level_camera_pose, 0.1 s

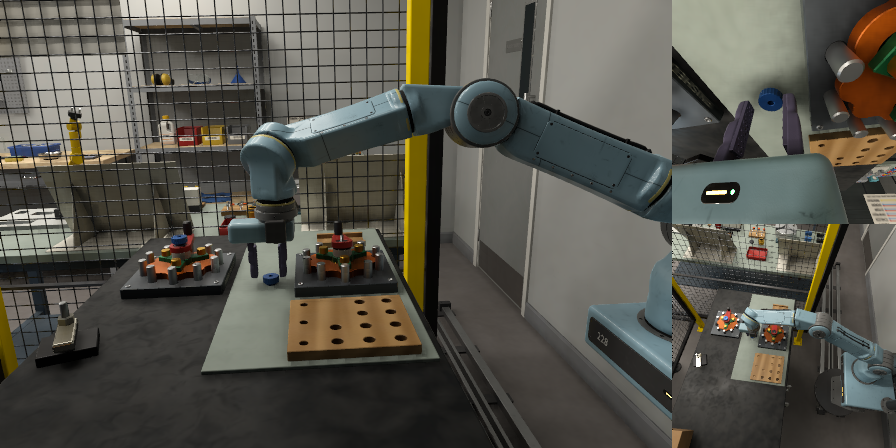R -104 292 773, 0 100 0, 100 0 6, 36. Base. Camera 318, -1 27 96, 100 3 0
R474573443500600500600500506036 B500500500

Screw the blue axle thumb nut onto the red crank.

R474575443
